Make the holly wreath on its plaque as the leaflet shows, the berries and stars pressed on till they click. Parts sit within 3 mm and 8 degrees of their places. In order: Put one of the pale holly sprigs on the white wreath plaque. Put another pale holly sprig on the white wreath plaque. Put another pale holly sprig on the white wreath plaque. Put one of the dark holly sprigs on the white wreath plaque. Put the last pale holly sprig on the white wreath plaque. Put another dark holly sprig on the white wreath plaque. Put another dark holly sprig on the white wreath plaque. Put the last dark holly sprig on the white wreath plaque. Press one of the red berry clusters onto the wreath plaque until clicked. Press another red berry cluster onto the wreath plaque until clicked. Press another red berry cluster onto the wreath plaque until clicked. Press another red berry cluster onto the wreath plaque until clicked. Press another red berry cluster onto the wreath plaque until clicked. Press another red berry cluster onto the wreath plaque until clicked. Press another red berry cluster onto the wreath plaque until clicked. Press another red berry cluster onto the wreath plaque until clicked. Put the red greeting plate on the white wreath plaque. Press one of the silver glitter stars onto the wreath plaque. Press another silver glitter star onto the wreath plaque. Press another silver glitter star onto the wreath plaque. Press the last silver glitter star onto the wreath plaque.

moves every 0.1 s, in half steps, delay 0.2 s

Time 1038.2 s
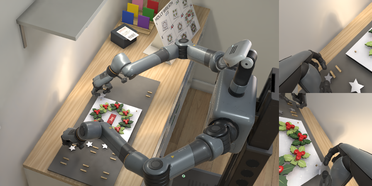C548 R476861571501600501403502474005t517530608i525559609m506545564r486543557e580817621 L449860495502600499588498452016t517476608i526431609m506456575r487460567e536796423

R500500500t501503499i500496498
Ri500497499m500500502r500499501
Rr500499502
R501502502501500502500m500499503r500499503 L500502500
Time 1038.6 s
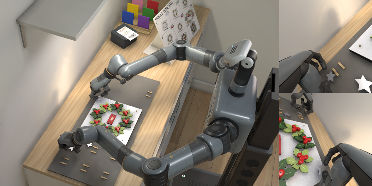C548 R475862568501600500406501467005t517530608i525559609m506545563r486543557e578818619 L447863494501600499587498451016t517476608i526431609m506456575r487460567e536797424

R504502503i500497498 L500504500502498499500
R505504502503502501500 L498506501
R504504500 L499510503
R502506499 L501512502
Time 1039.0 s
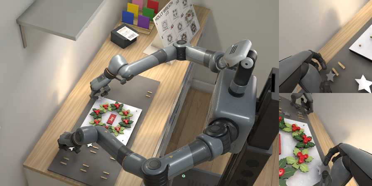C548 R475863569500600501405500467005t517530608i525559609m506544566r487542559e579818619 L446863494501600499587498451016t517476608i526431609m506456575r487460567e535798424

R502506499 L500512500
R502506499 L500510500
R500506500 L500508500
L497504499
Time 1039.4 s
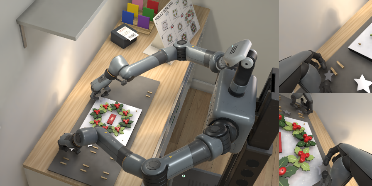C548 R476864568500600501405501468005t517530608i525559609m506544567r487542560e579819619 L446866494501600499587498451016t517476608i526431609m506456575r487460567e535799425

hold
L500500500
Rm500500501
Rt501503499
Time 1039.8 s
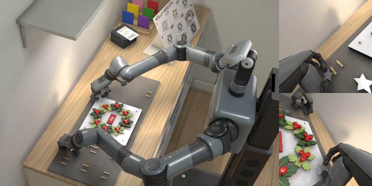C548 R476865568500600501405501468005t517530608i525559609m506544567r487542560e579819619 L446867494501600499587498451016t517476608i526431609m506456575r487460567e535800425

Lt501496500i500504500
R500504500 Lt500495500i499505500
R500508500
R500510500 Li500505500
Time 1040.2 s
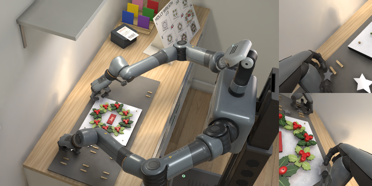C548 R476865569500600501405501468005t517530608i525559609m506544567r487542560e579819619 L446867494501600499587499451014t517475608i526433609m506456575r487460567e535800425

R500510500 Li499505500
Rt501504499i500497499 Lt500499500
R498508501i500496499m500500499r500500499 Lt500498500i499505500
R498506501t501505498i500495498m500501498r500500498 Lt500497500i499505500
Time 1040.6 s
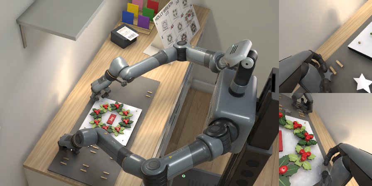C548 R476866568500600501405500468005t517530607i525559609m506544567r487542560e579819619 L446867494501600499587499451007t517471608i525439609m506456575r487460567e535800425

R499502503t501506498m500500497r500501498 Lt500496500i500502500
Rt501507498m500501498r500501498 Lt501499499i500501499
Rm500500498 Lt501497497i500503497m500500498r500500498
Ri499495497 Lt501495497i499506496m500500497r500500497
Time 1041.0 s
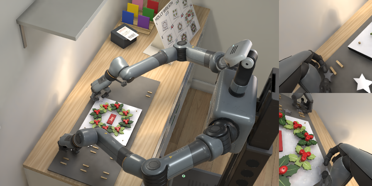C548 R476866568500600501405500468005t517530607i525559609m506544565r487542558e579819619 L446867494501600499587499451005t517470609i525441610m506456575r487460567e535800425

Rm500500499
Rt501505498i500496498 L498496501t501493498i499507497m500500497r500500497
Rt500501500i500499500 L499484503m500500497r500500497
Rt500499500i500501500m500500501 L503470510500504500500m500500497
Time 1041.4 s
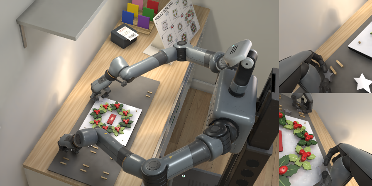C548 R476865568500600501405501468005t517530607i525559609m506545564r486543557e579819619 L446867494501600499587499451005t517470607i525441609m506456572r487460564e535800425

Rt500498500i500502500 L511454530500514500500m500500497r500500497
Rt500497500i500503500 L519446555500526500500
R500502500t500497500i500503500 L529452579500540500500m500500497r500500497
R502496499t500493501i501508500m500499502r500499502 L534466593498550501500e480488535
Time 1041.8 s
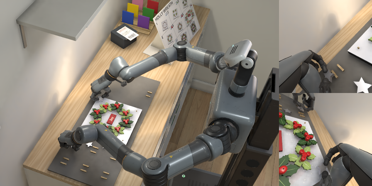C548 R475866569500600502405501468007t518528607i525560609m506545564r486543557e579819619 L448859498501600499584499445004t516470608i525442609m506456568r487460560e535796426

R502484499t500496500m500500505r500498506 L535494595498550501500m500500497r500499498e478500545
R507468505500502500500t500498500m500500506r500497507 L531516583500542500500e477512548
R523454522500510500500t500501500m500500506r500499506 L523526553502528499500
R546444542500518500500m500500505r500500504 L513522525502514499500t502494498m500499499r500499499
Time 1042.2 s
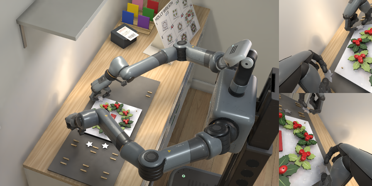C548 R476864569500600501405501468017t517523608i526567609m506544568r487541560e580818620 L455855518500600498560499420004t516470608i525442609m506456565r487459558e530796435

R576440560500526500500m500500504r500500503 L506512508
R595444573499532498500 L503502501
R603464582497536499500
R595482582499534498500e604462550
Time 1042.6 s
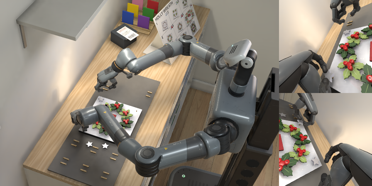C548 R485853577500600501402500480016t517524608i526568609m506544573r487540566e589814628 L457859523501600499552499414005t517470608i525442609m506455564r487458557e529798437

R578494566499528498500
R553498542499518498500
R525502523501510497500
R506502508
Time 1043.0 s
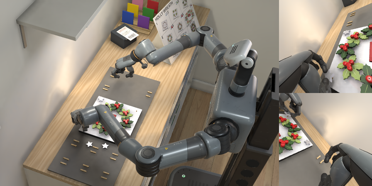C548 R506848595500600500400500506016t517524608i526568609m506544574r487540566e613806639 L457858523500600499552499414005t517470608i525442609m506455564r487458557e529798437

hold
hold
hold
hold
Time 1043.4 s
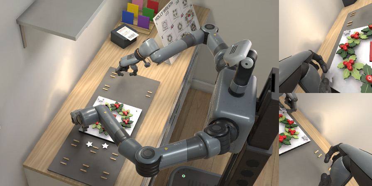C548 R507848596501600500400501509016t517524608i526568609m506544574r487540566e614806640 L457859523500600499552499415005t517470608i525442609m506455564r487458557e529798437

hold
L501504502500498500500
L503506501501496502500
L503508501501496502500
L499508498
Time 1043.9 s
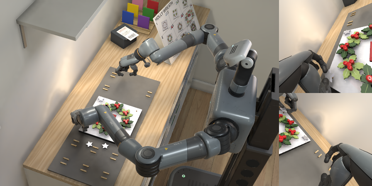C548 R507848596501600500400501509016t517524608i526568609m506544574r487540566e614806640 L457859523500600499553499415005t517470608i525442609m506455564r487458557e529799436

L500508500
L500506500
L500506500
L500504500
